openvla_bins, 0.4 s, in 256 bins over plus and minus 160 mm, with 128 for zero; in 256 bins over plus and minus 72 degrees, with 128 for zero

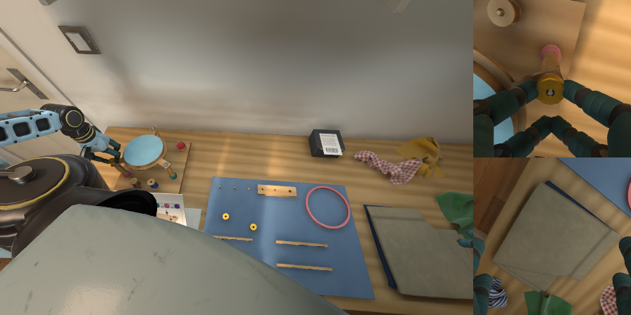R 542 222 359, 0 53 84, -52 -72 46, 112, tips 19 -66 131, 19 66 131, -19 66 131, -19 -66 131. L -468 -4 674, -1 47 88, -99 11 -7, 14, tips 19 13 131, 19 -17 130, -19 -5 130, -19 4 130. Base. Head 29 57. Camera 705, 0 -54 -84

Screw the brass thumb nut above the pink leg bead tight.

128 128 128 128 128 128 255 128 128 128 128 128 128 128 128 128 128 128 128 128 128 128 128 128 128 32 128 137 131 128 116 132 128 113 133 128 144 134 128 128 128 128 128
